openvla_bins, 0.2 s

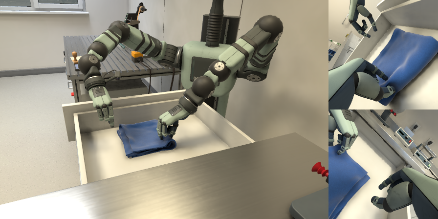R -170 40 719, 15 92 35, 38 28 -88, 10, tips 13 23 104, 13 56 105, 5 36 62, -8 34 56. L 7 89 752, -12 89 44, 92 -7 39, 9, tips 13 -24 105, 13 -55 106, 6 -37 61, -8 -34 54. Camera 1221, 4 -89 -45

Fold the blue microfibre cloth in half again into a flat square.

128 128 128 128 128 128 33 128 128 128 128 128 128 128 128 128 128 128 128 130 128 128 128 128 128 40 128 128 128 128 127 128 128 128 129 128 128 128
